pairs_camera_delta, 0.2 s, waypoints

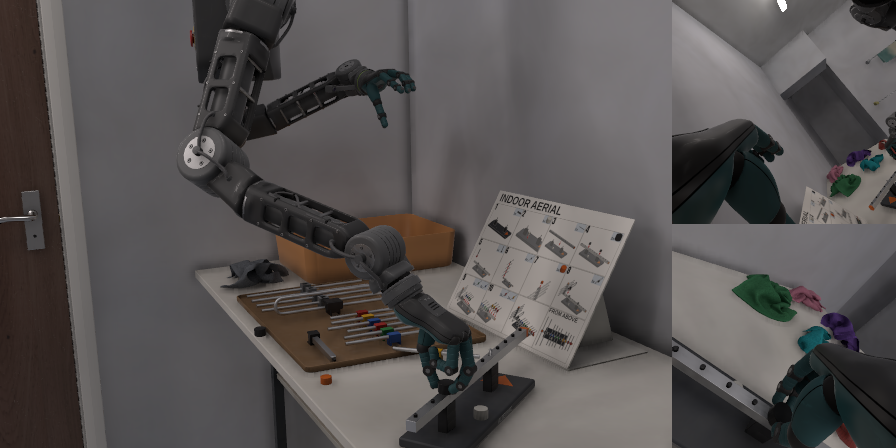R 166 237 1249, 5 98 19, 85 6 -53, 16, tips 12 30 124, 24 61 125, 6 62 125, -10 40 63. L 135 -277 1957, 37 80 -46, -31 58 75, 96, tips 15 12 123, 21 -106 124, 4 -106 125, -13 -107 122. Base. Camera 579, -4 -98 -20

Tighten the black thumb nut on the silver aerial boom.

R: position x=+0 y=+2 z=+0 rotation rx=+0.4 ry=+9.3 rz=+1.9 grip=-16 thumb thumb_x=+7 thumb_y=+26 thumb_z=-10 index index_x=-3 index_y=-14 index_z=-5 middle middle_x=+0 middle_y=-15 middle_z=-6 ring ring_x=+0 ring_y=+0 ring_z=-3 | L: position x=+0 y=+0 z=+0 | base forward=+0 left=+0 turn_left=+0.0
